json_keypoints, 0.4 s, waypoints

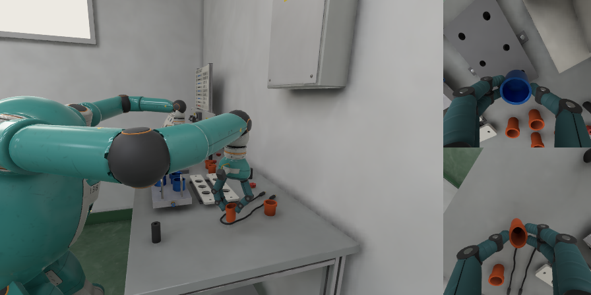R 533 -253 85, -2 3 -100, -71 71 3, 23, tips 0 -20 144, 12 20 145, -12 21 145. L 476 383 93, -2 -2 -100, 57 82 -2, 37, tips 0 27 144, 12 -28 146, -12 -27 146. Base. Camera 313 -817 390, 31 93 -22, 95 -31 2
{"right": {"points": [535.6, -256.0, 204.7, 548.4, -267.9, 84.1, 518.2, -237.8, 85.4], "thumb": [0.0, -19.5, 143.6], "index": [11.5, 19.9, 144.7], "middle": [-11.5, 20.7, 145.0]}, "left": {"points": [477.6, 385.2, 212.5, 491.9, 406.7, 91.8, 459.2, 359.5, 93.2], "thumb": [0.0, 27.0, 144.4], "index": [11.5, -27.9, 146.0], "middle": [-11.5, -27.0, 145.8]}, "base": [0.0, 0.0, 0.000]}

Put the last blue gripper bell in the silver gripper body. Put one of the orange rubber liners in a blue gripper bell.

{"right": {"points": [512.2, -212.2, 238.8, 525.4, -224.9, 117.9, 492.8, -192.3, 119.8], "thumb": [0.0, -22.0, 144.4], "index": [11.5, 22.2, 145.8], "middle": [-11.5, 22.2, 146.0]}, "left": {"points": [456.4, 311.6, 263.6, 465.6, 326.8, 143.0, 441.6, 291.6, 144.3], "thumb": [0.0, -0.7, 133.0], "index": [11.5, -3.9, 138.1], "middle": [-11.5, -5.0, 138.8]}, "base": [-0.1, 0.1, 0.000]}
